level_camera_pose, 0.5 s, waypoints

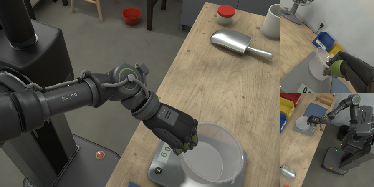R 96 595 327, 21 97 -10, 88 -23 -41, 0, tips 16 44 113, 25 59 112, 9 59 114, -12 48 55, -26 46 51. Camera 696, -1 79 62, 100 1 0
R524649332521597490588477459000t500500500i500500500m500500500r500500500l500500500

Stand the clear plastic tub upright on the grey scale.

R523652332528595487586469460000t505520492i498488495m498489495
